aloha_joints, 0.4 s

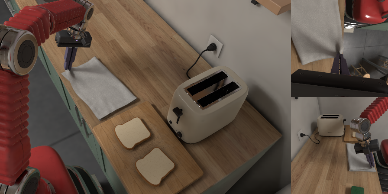R joints -43 25 91 16 78 -45, 355 405 52, -35 4 -94, -93 13 35, 3. Camera 180 -397 891, 36 48 -80, 84 -54 5
[-0.744, 0.441, 1.595, 0.273, 1.354, -0.782, 0.03]

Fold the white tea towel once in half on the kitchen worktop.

[-0.736, 0.460, 1.589, 0.293, 1.360, -0.814, 0.00]
